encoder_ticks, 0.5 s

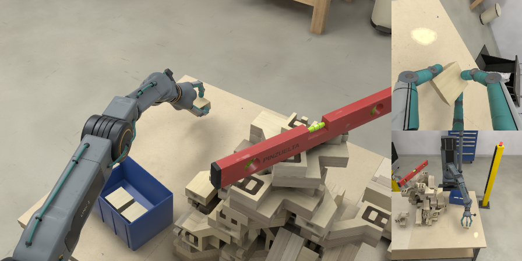R joints -16 75 36 -49 31 104, 927 167 94, 76 -7 -65, 24 -89 38, 48, tips 0 -39 147, 15 8 141, -32 24 146. Torso joints 245. Camera -162 -584 1189, 60 42 -68, 57 -82 -1
1862,2905,2456,1490,2398,3233,48,0,-39,147,15,8,141,-32,24,146,245

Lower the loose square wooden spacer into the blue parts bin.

1862,2903,2454,1493,2401,3228,33,0,-22,142,14,9,141,-18,0,139,245
